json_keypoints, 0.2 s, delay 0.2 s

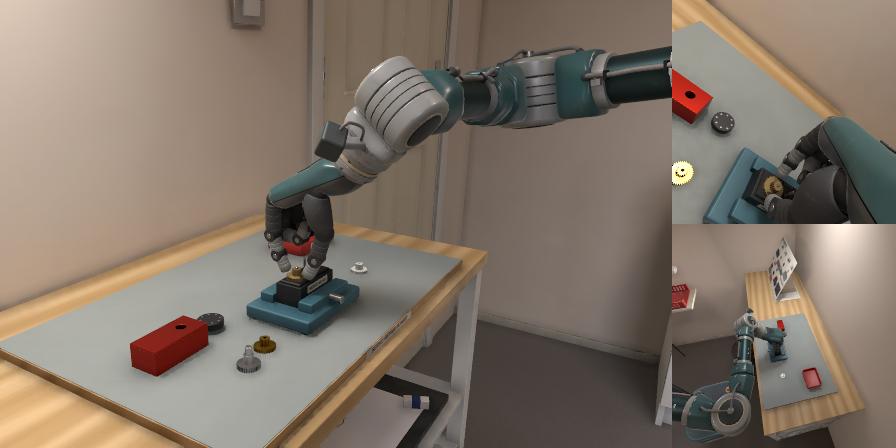R 561 35 75, 5 0 -100, 100 -5 5, 9, tips 15 30 124, 15 64 125, 7 44 74, -10 40 66, -21 39 59. Base. Camera 240 559 318, 44 -85 -30, -88 -47 2
{"arm": {"points": [554.9, 35.6, 194.4, 546.5, 36.0, 73.9, 575.1, 34.7, 75.3], "thumb": [15.2, 30.1, 124.4], "index": [15.5, 63.8, 125.3], "middle": [6.7, 43.6, 73.6], "ring": [-9.6, 40.1, 65.6], "little": [-21.4, 39.5, 59.5]}, "base": [0.0, 0.0, 0.000]}

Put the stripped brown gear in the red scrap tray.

{"arm": {"points": [555.0, 35.9, 194.4, 550.7, 36.1, 74.0, 571.1, 35.2, 75.1], "thumb": [15.2, 34.2, 124.6], "index": [16.0, 56.9, 125.4], "middle": [6.7, 43.7, 73.7], "little": [-21.2, 39.5, 59.6]}}
